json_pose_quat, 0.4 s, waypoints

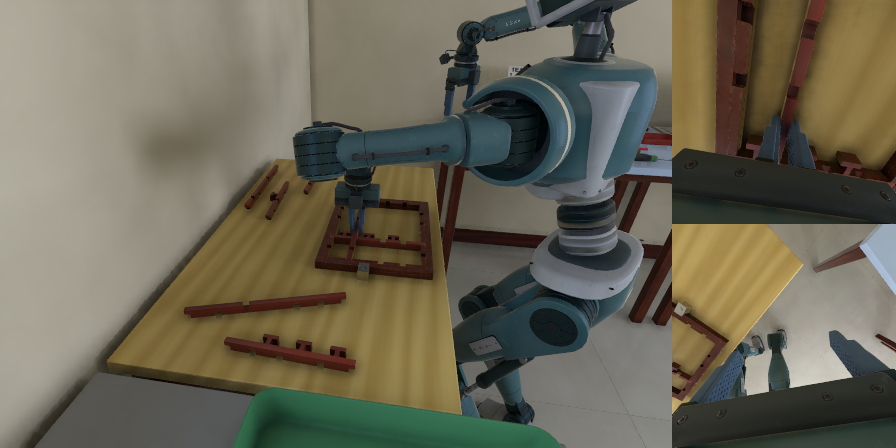R 400 -249 249, 0 0 -100, 0 -100 0, 110. L 393 210 18, 0 0 -100, -81 -58 0, 11. Base. Camera -206 881 548, 61 -61 -50, -70 -71 0
{"right": {"position": [0.400, -0.249, 0.249], "rotation": [0.001, -1.000, 0.000, -0.001], "gripper": 0.110}, "left": {"position": [0.393, 0.210, 0.018], "rotation": [0.000, 0.890, -0.456, 0.001], "gripper": 0.011}, "base": [0.000, 0.000, 0.000]}

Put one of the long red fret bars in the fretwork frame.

{"left": {"position": [0.393, 0.211, 0.015], "rotation": [0.003, 0.890, -0.456, -0.004], "gripper": 0.026}}
